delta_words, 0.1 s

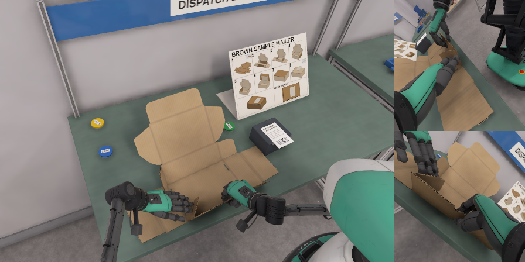R 167 918 510, -16 96 22, -58 -27 77, 0, tips 16 41 124, 22 53 125, 4 52 124, -12 50 121, -27 50 109. L -53 921 436, 0 100 0, -94 0 -35, 29, tips 55 -104 74, 27 -143 98, 4 -154 102, -18 -145 97, -39 -120 89. Base. Camera 1834, 5 74 67, 100 -7 0

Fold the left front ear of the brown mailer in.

R down 6 tipaway 0t502532483i497480490m500494497r501496498l500500500 L left 6 down 1 near 2 tipaway 0 open 1t500500500i501499499m500500500r500500500l500498497
